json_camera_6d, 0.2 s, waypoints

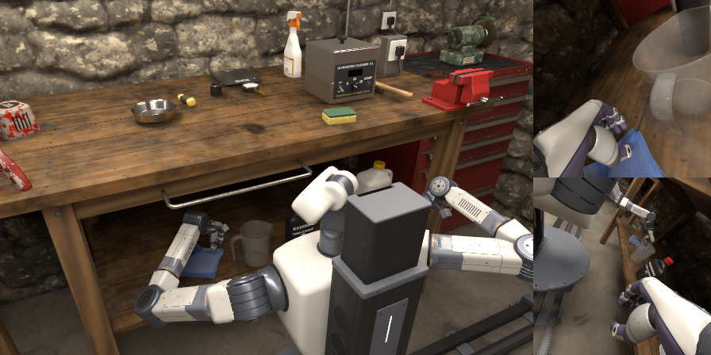R 467 209 1338, 3 86 51, -100 -2 9, 30, tips 15 24 125, 21 70 126, 4 69 125, -13 70 121, -28 72 109. L -195 264 1534, 3 85 53, -30 51 -80, 24, tips 15 -28 124, 21 -66 125, 4 -66 125, -12 -67 122, -28 -69 110. Base. Camera 1477, -2 -87 -50
{"right": {"position": [0.467, 0.209, 1.338], "rotation": [-0.091, 0.508, -0.857, -0.995, -0.021, 0.093], "gripper": 0.030, "thumb": [0.015, 0.024, 0.125], "index": [0.021, 0.070, 0.126], "middle": [0.004, 0.069, 0.125], "ring": [-0.013, 0.070, 0.121], "little": [-0.028, 0.072, 0.109]}, "left": {"position": [-0.195, 0.264, 1.534], "rotation": [0.953, 0.134, -0.270, -0.300, 0.515, -0.803], "gripper": 0.024, "thumb": [0.015, -0.028, 0.124], "index": [0.021, -0.066, 0.125], "middle": [0.004, -0.066, 0.125], "ring": [-0.012, -0.067, 0.122], "little": [-0.028, -0.069, 0.110]}, "base": [0.000, 0.000, 0.000]}

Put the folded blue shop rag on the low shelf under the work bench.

{"right": {"position": [0.467, 0.209, 1.338], "rotation": [-0.091, 0.508, -0.857, -0.995, -0.021, 0.093], "gripper": 0.030, "thumb": [0.015, 0.024, 0.125], "index": [0.021, 0.070, 0.126], "middle": [0.004, 0.069, 0.126], "ring": [-0.013, 0.070, 0.121], "little": [-0.028, 0.072, 0.109]}, "left": {"position": [-0.193, 0.287, 1.548], "rotation": [0.954, 0.134, -0.270, -0.300, 0.514, -0.804], "gripper": 0.023, "thumb": [0.015, -0.027, 0.124], "index": [0.021, -0.066, 0.125], "middle": [0.004, -0.066, 0.125], "ring": [-0.012, -0.067, 0.122], "little": [-0.028, -0.069, 0.110]}, "base": [0.000, 0.000, 0.000]}
